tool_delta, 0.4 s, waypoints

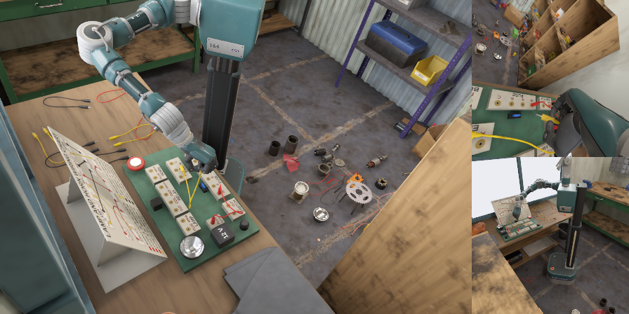R 11 864 695, 3 97 -24, 100 -3 0, 1, tips 17 35 106, 19 56 108, 7 45 63, -10 43 56, -22 42 51. Base. Camera 1791, 10 74 67, 99 -14 0

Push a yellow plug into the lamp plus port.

R437487511493453477499t501506497i501492497m500499500r500500500l501499501
